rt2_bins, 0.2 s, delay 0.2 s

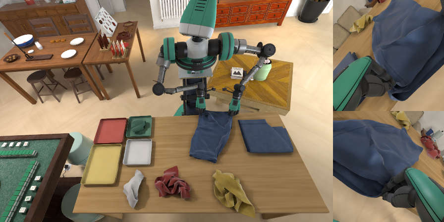R 311 36 21, 0 0 -100, 100 0 0, 0, tips 16 44 125, 23 55 126, 3 50 125, -12 47 122, -27 49 109. L 349 251 26, 0 0 -100, -94 34 0, 0, tips 12 -45 124, 21 -48 125, 1 -51 126, -12 -47 122, -28 -49 109. Base. Camera 1131 -152 1108, -61 -8 -79, -1 100 -9

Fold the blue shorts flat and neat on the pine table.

0 128 128 127 128 128 128 255 128 128 128 128 128 128 128 129 128 128 128 128 128 128 128 128 128 128 128 128 128 255 128 128 128 128 128 128 128 128 128 128 128 128 128 128 128 128 128 128
